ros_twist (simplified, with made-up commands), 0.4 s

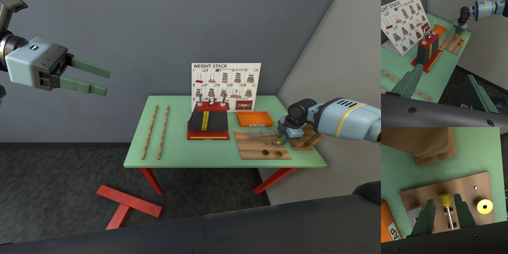R 502 -528 47, -2 -14 -99, -99 13 0, 33. L 482 166 432, 17 -82 -54, -98 -20 -1, 74. Base. Head -7 49. Camera 173 -10 588, 65 -8 -75, -12 -99 0

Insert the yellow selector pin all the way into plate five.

right_twist: {linear: {x: 0.000, y: -0.002, z: -0.046}, angular: {x: 0.00, y: 0.00, z: 0.00}}
right_gripper: {position: 0.043}
left_twist: {linear: {x: 0.000, y: 0.000, z: 0.000}, angular: {x: 0.00, y: 0.00, z: 0.00}}
left_gripper: {position: 0.074}
cmd_vel: {linear: {x: 0.000, y: 0.000}, angular: {z: 0.000}}
head: {pan: 0.00, tilt: 0.00}
